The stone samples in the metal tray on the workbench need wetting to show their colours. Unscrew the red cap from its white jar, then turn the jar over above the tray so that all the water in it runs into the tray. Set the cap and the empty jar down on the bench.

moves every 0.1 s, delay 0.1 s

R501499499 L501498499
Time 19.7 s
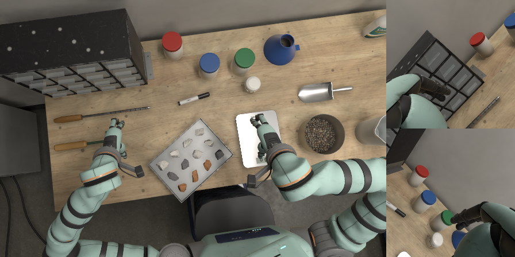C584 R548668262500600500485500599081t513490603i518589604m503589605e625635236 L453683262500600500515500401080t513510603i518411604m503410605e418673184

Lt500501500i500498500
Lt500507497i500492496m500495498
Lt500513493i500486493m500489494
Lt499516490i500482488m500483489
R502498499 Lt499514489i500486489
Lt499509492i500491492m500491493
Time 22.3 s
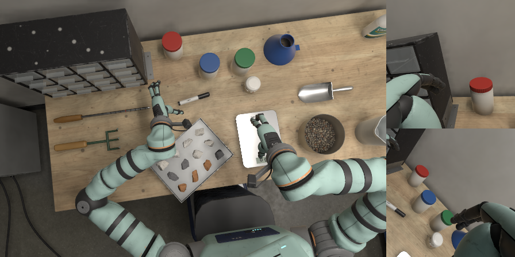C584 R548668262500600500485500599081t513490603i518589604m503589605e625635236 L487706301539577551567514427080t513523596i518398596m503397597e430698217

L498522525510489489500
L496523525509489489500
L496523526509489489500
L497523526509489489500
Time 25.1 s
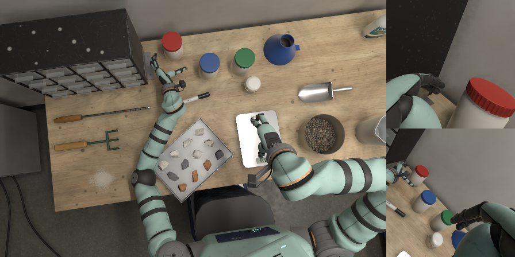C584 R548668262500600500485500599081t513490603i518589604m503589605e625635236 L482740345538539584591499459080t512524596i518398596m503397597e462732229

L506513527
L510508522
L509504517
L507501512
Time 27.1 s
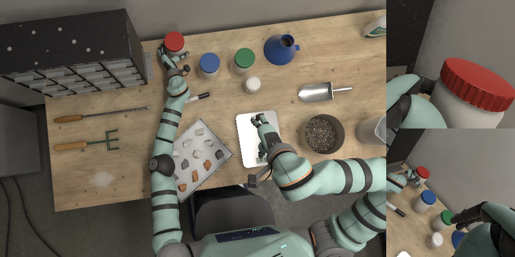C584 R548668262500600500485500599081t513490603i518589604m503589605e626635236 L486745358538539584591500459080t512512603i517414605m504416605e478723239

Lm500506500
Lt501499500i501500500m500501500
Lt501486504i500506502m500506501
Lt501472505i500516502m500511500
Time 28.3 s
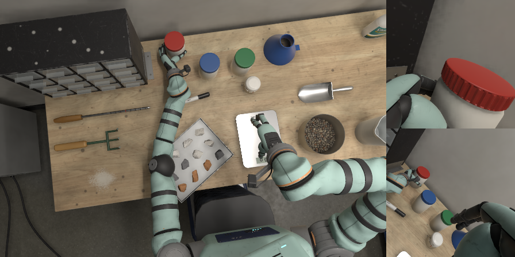C584 R548668262500600500485500599081t513490603i518589604m503589605e626635236 L486745358538539584591500459072t512503605i518419606m503419605e477723239

L500494497500501500500
L500489495500502500500
L500480492500505500500
L500472488500508500500e473497494
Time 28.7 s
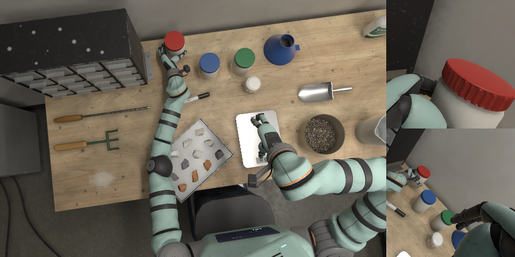C584 R548668262500600500485500599081t513490603i518589604m503589605e626635236 L486741356541539583590500456072t512503605i517419606m503419605e473724237

R498500501500503500500 L501466484500512500500
R495503505500506500500 L503465481500516499500
R491506511501510500500 L505466477500518499500t502469501i500521500m501513499
R489507515501513500500 L505468473500518500500
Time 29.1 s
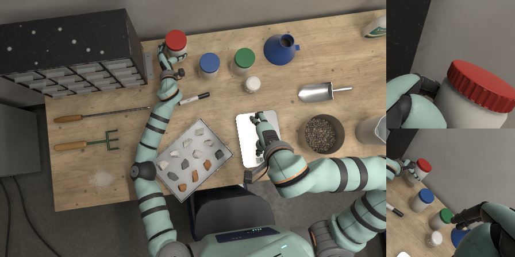C584 R546669264500600500491500600081t513490603i518589604m503589605e624634236 L488729350555539574580499441070t512504605i517421606m503421606e461722234

R488508517500515500500 L507473468501519500500
R487509519500516500500 L509477462501520499500e461483480
R487509519501517500500 L511481456500519499500
R488509519501517500500 L512485453500519500500
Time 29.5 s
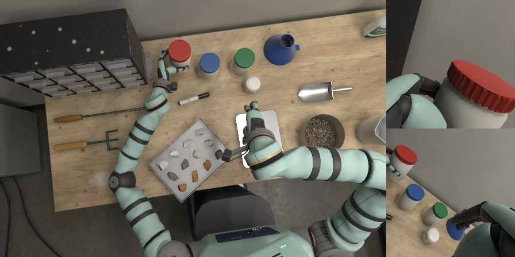C584 R540674274500600499518501598081t513490603i518589604m503589605e610633238 L492718332575538555559500419070t512504605i518421606m504421606e441715224

R488509519501516500500 L516488453500517500500
R488509519501516501500 L521490455499514500500
R489509519501517501500 L528494457499511500500e487496486
R489509519501517500500 L533498459500507499500
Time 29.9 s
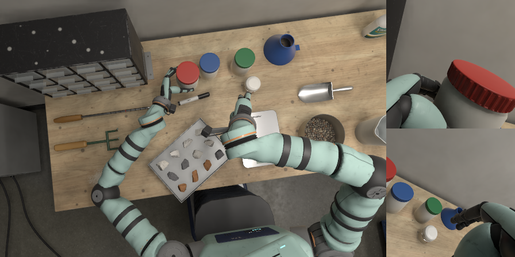C584 R535678282500600499539501592081t513490603i518589604m503589605e599633238 L499714315583539540543500410070t512504605i518421606m504421606e433712217

R487511516501516500500 L536500460500504499500
R485513511501516500500 L536501462500503500500
R483514505501516501500 L535501465
R483514500501514501500 L532501468500502500500e507513502
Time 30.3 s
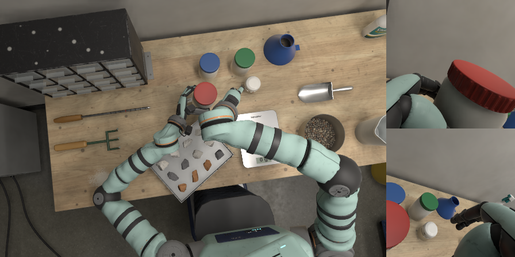C584 R528684288500600499561500579081t513490603i518589604m503589605e584637238 L514715298585538536539500408070t512504605i518421606m504421606e432718213

R488511497501511500500 L524500476
R493507497501507500500 L515500484
R497503498 L509499492
Lt503470501i499521500
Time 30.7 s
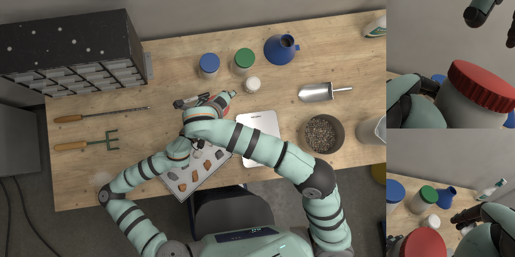C584 R522689288500600500572500569081t513490603i518589604m503589605e572642237 L523716289586538535537500407070t512504605i518421606m504421606e435723214

R502499499500500500500
hold
hold
hold
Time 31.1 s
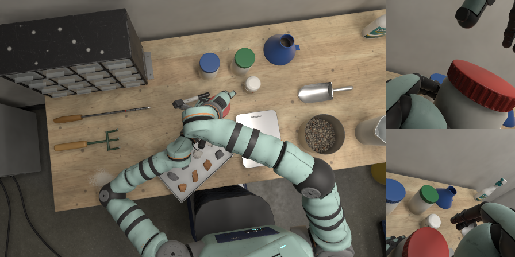C584 R523689288500600500572500569081t513490603i518589604m503589605e572642237 L523716289586538534537500407070t513504605i518421606m504421606e435723214

R502498498
R503497498 L502499499
hold
hold
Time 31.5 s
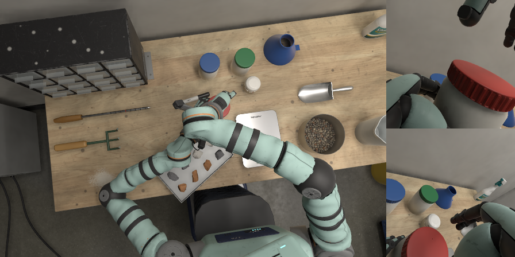C584 R523689288500600500572500569081t513490603i518589604m503589605e573641237 L523716289586538534537500407070t513504605i518421606m504421606e435723214

hold
Le498493501
Le493480503
Le490471504
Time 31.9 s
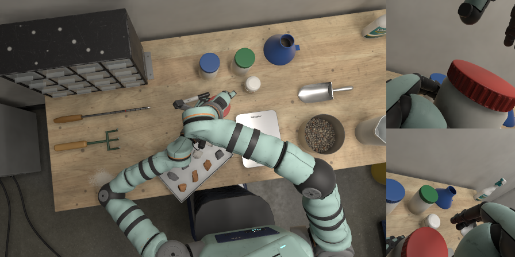C584 R523689288500600500572500569081t513490603i518589604m503589605e573641237 L523716289586538534537500407070t513504605i518421606m504421606e434719214

L501498499e491468504
Le494471503
hold
hold
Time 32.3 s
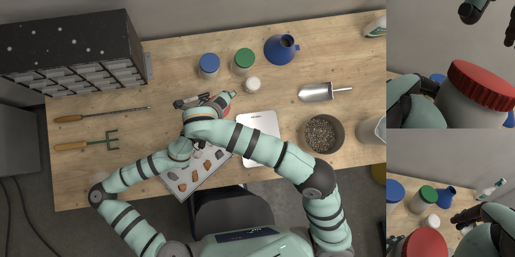C584 R523688288500600500572500569081t513490603i518589604m503589605e573641237 L523716289586538534537500407070t513504605i518421606m504421606e431709216

hold
hold
R504507500 L501498499501500499500
R507516501 L501498499502500498500
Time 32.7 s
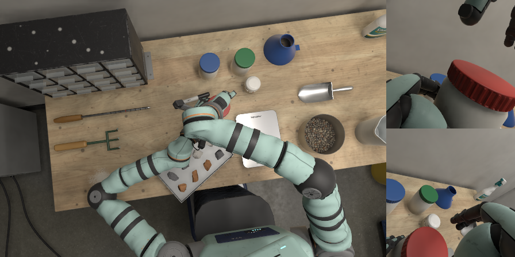C584 R523689288500600500572500569081t513490603i518589604m503589605e573641237 L523716289586538534537500407070t513504605i518421606m504421606e431709216

R506519501 L501499499502500498500
R504518500 L501499499502500498500
R502516499
R502512499 L501499498500500499500
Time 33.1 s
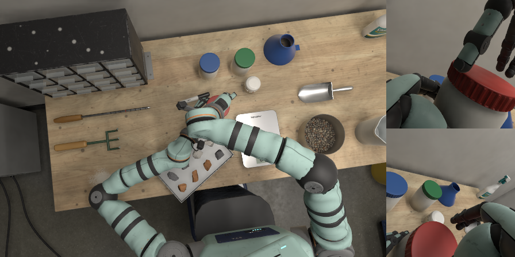C584 R525698289500600500572500569081t513490603i518589604m503589605e574643239 L523716289587534535537501407070t513504605i518421606m504421606e431712214

R502506498
hold
Lt501471501m500512499
Rt500502501i500498501m500497500
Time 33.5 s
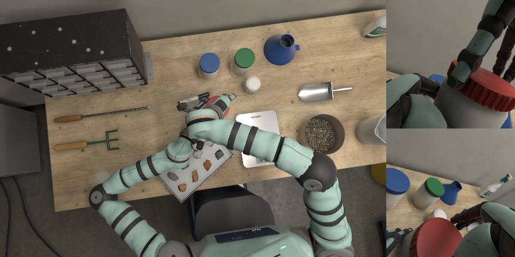C584 R525701289500600500572500569081t513490603i518589604m503589605e575644240 L523716289587534535537501407070t513504605i518421606m504421606e431712214

R501498499t500508501i500492501m500492500
Rt500511501i500489501m500488500
Rt500513500i500488500m500488500
Rt500501500i500501500m500497500
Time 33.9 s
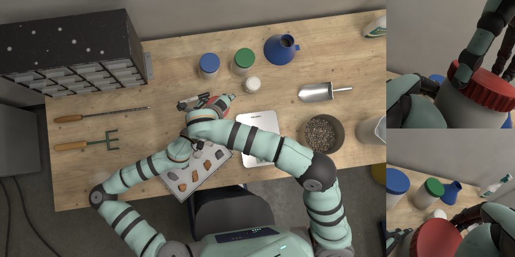C584 R525700289500600500572500569071t513497604i518581605m503580605e575644240 L523716289587534535537501407070t513504605i518422606m504422606e431712214

Rt500514502i500493502m500498500
Rt501527501i499483502m500493500
Rt502538498i499476501m500489500
Ri499476500m500488499
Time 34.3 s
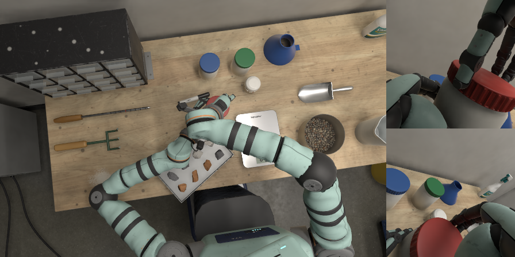C584 R525700289500600500572500569070t513499605i518581606m503581605e575644240 L523716289587534535537501407070t513504605i518422606m504421606e431712214

Rt501536497
Ri500475500
hold
hold
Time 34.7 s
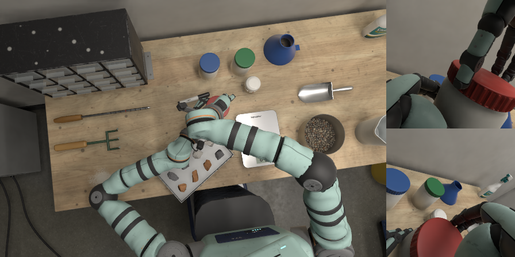C584 R525700289500600500572500569069t513499605i518581606m503580605e575644240 L523716289587534535537501407070t513504605i518422606m504421606e431712214

R502498499500496500500
R501498499500491500500e510503507
R501498499500486500500
R502499499500482500500
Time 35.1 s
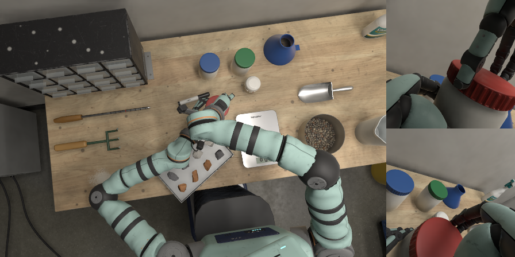C584 R524700289500600500566500575069t516499605i517581606m503580605e577644241 L523716289587534536538501407070t514504605i517421606m504422606e431712214

R502499498500476500500t496536497i500476500m501489500 Lt498472501
R501499498500470501500t492536496m502490500 L502498498501502500500
R501499499500463501500t487536496i502475500
R500499498499458501500
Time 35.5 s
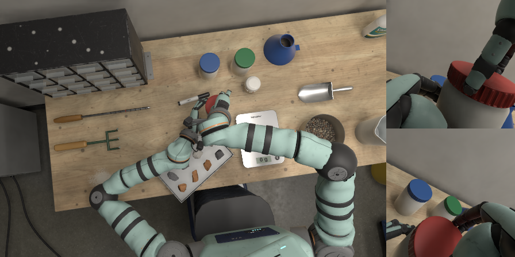C584 R525700289500600501534499594068t522500605i514582605m501580605e587644246 L522717289587533537538501408069t515504605i516421606m503423605e431713214

R500499497499461501500t485533496i504472500m503488500 Lt495472501m501509500
R501499497498465501500 Lt496468499i502523498m501508500
R500500497498460501500t499532497i501473500m502484500 Lt499471497i502520497m500506499
R500500498498454501500t508533498i499476500m500484500 Lt505477494i501516496m500509498
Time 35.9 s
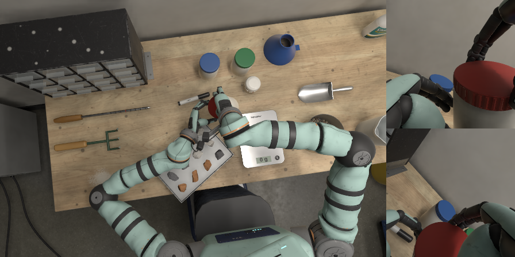C584 R525700289501600501478499597068t501500604i519580606m505582605e602652253 L523717289587533535537501407034t509483606i516437606m504434605e431713214

R501500500498451501500t513535498m499486500 L502497499500501500500t505477490i500521494m500519497
R501500500499450501500t513537498i498480499m499488500 Lt503489494m500518498
R500500500499450502500 Li501515496
R500500499499451502500 Lt501498499i501509497m500507499
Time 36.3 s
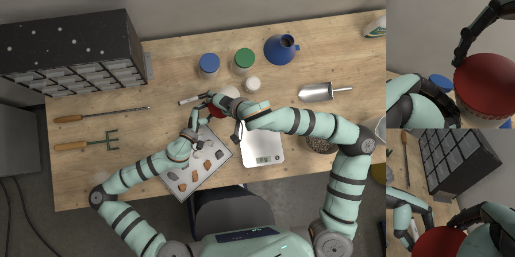C584 R525700289501600500413501549068t509497604i518578606m503579605e615670260 L523717289588534535537501407000t514461599i517454602m504454602e431712214

R500500499499451501500 Lt501495498i500509497m500504499
R499500499499451501500 Lt499512505i501494503m500497503
R499500498499458501500t505538497m500491500 Lt499508505i501497503m500499503
R499500497499468501500 Lt499505504i501499502m500500502
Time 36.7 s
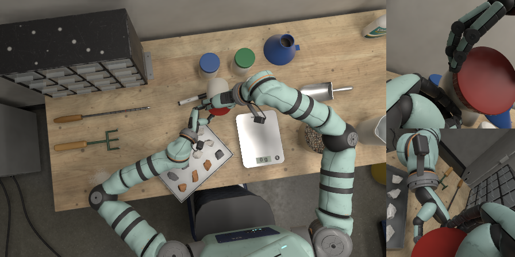C584 R525700290501600501401501489068t512497604i518577606m503578605e610678262 L523717289588533535537501407000t513466602i517454604m504455604e431712214

R499500496499482501500 Lt500499502i501502501m500504501
Lt500496501i501503501
Rt500538495m501486499 Lt500495500i500503500
R500500498 Lt500495499m500501499
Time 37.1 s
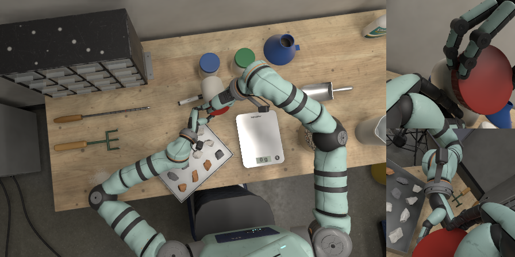C584 R525700289500600501406500467064t515500605i518573606m502580605e604680263 L523717289588533535537501407000t512467605i518457605m504458606e431712214

Lt502484494i499509496m500505497
R500500498499499500500 Lt504474487i499517492m501509495
Lt505469482i498520489m501510494
Rt499537495i499483499m502485499
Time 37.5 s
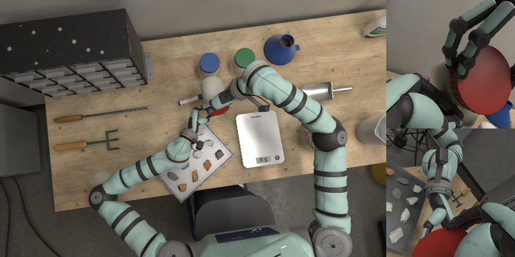C584 R525700289500600501406500466064t515500605i518574606m502580605e604680263 L523717289588533535537501407000t512463604i517458605m505460604e431712214

Lt505472483
hold
hold
Lt506475485
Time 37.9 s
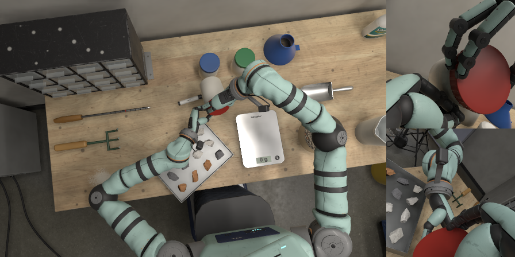C584 R525700289500600501406500466064t513501605i517574606m502580605e604680263 L523717289588533535537501407000t511459602i518461604m503460604e431712214

Rt499536495m502484499
hold
hold
hold
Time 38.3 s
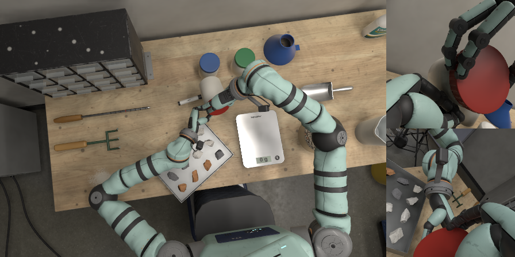C584 R525700289500600501406500466064t512501605i518574606m503581605e604680263 L523717289588533535537501407000t511459602i518461604m503460604e431712214

R498499498496502500500 L500497499
R496499499493503499500 L499497498
R494500501491505498500 L497498497500501501500
R493500501489507498500 L496498497
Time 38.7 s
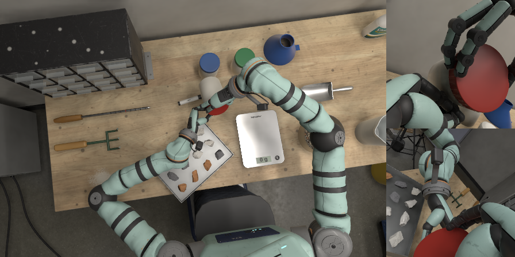C584 R523700290502600492404499471064t512501605i518574606m503581605e600679262 L522717288588534534536501407000t511459602i518462604m503460604e430712213

R493499501488508498500e482503499 L496498497500502500500
R494499501488509498500 L496497497
R494500501488510499500e483508499 L496498498500502500500
R495499501488510500500 L496497498
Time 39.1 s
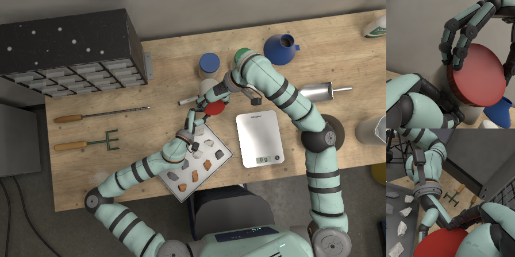C584 R520700291502597475401498484064t511501605i518574606m503581605e594681262 L520716288589533532534501406000t511459602i518462604m503460604e428710211

R496500500488510500500e488510499 L496498497501502501500
R496501500488511500500 L496499496
R497502501488511500500t503536495e493513500 L495499497500501500500
R498501500488511501500 L495498497500502500500e496491496
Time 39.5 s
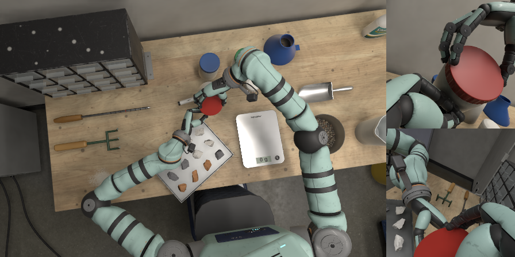C584 R519700291498592460400497498064t511501605i518574606m503581605e591683262 L517716286589533531532502405000t511459602i518462604m503460604e426709209

R499501500488512502500 L496499497
R499500499489512502500 L496498496500502501500
R500502499489512503500e506515501 L495499495
R500502499489512504500 L494499495500501500500
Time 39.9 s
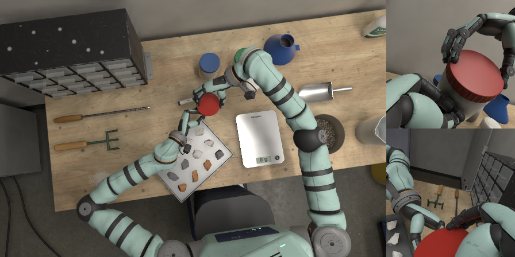C584 R517701292487584447401496516064t512501605i518574606m503581605e593688262 L515717285590534528530501404000t511459602i518462604m503460604e424706207

R500503499489512504500 L494500494500502500500
R501503499489513504500 L494501492
R502502498489513505500 L493501490500501500500
R503502498489513505500 L491501488500502500500
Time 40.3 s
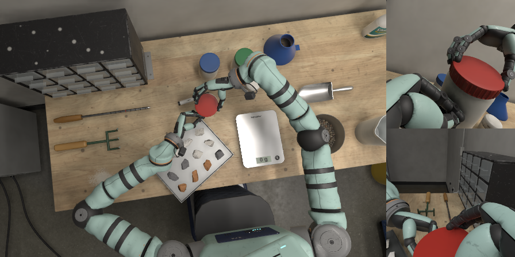C584 R516702291469571437408494538064t512502605i518575606m503582605e601697263 L511717282590534526528501404000t511459602i518462604m503460604e421704201

R503502497490513506500 L490500487
R503503496491513507500 L490500487500502500500
R502504496491513507500 L489500486
R503504496491513507500 L488500486500501500500
